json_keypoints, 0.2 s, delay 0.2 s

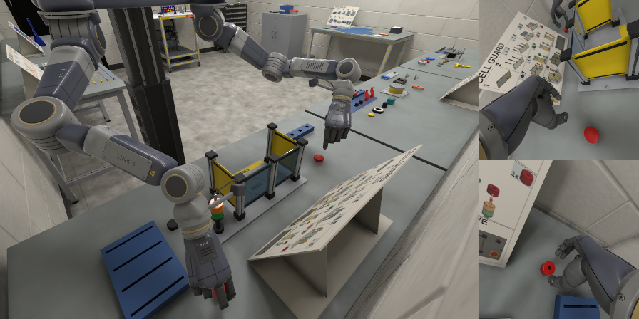R 687 -207 61, 0 0 -100, 97 -26 0, 46, tips 15 16 125, 24 77 125, 6 77 125, -10 40 66, -21 39 59. L 576 333 134, 0 0 -100, -50 86 0, 17, tips 15 -25 124, 15 -69 125, 6 -44 74, -10 -40 66, -21 -39 60. Base. Camera 875 -306 568, -60 50 -63, 64 77 0
{"right": {"points": [687.3, -207.5, 181.4, 655.7, -199.0, 61.4, 719.2, -215.9, 61.4], "thumb": [14.8, 16.2, 124.6], "index": [24.0, 77.0, 125.2], "middle": [6.3, 76.9, 125.4], "ring": [-9.7, 40.2, 65.7], "little": [-21.4, 38.7, 59.5]}, "left": {"points": [575.8, 333.5, 253.9, 566.3, 349.3, 133.9, 584.9, 317.5, 133.9], "thumb": [15.0, -24.6, 124.3], "index": [15.4, -69.2, 125.4], "middle": [6.4, -43.6, 74.1], "ring": [-9.9, -40.1, 66.1], "little": [-21.1, -38.7, 59.7]}, "base": [0.0, 0.0, 0.000]}

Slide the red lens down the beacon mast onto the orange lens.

{"right": {"points": [687.1, -206.2, 145.2, 655.8, -197.8, 25.2, 718.6, -214.5, 25.2], "thumb": [14.8, 17.2, 124.5], "index": [24.0, 76.7, 125.2], "middle": [6.3, 77.0, 125.3], "ring": [-9.8, 40.3, 65.7], "little": [-21.2, 38.7, 59.6]}, "left": {"points": [575.8, 333.5, 253.9, 566.4, 349.0, 133.9, 584.6, 317.8, 133.9], "thumb": [14.8, -24.7, 124.3], "index": [16.0, -69.0, 125.3], "middle": [6.3, -43.7, 74.3], "ring": [-9.9, -40.1, 66.0], "little": [-20.9, -38.6, 59.8]}, "base": [0.1, 0.0, 0.000]}
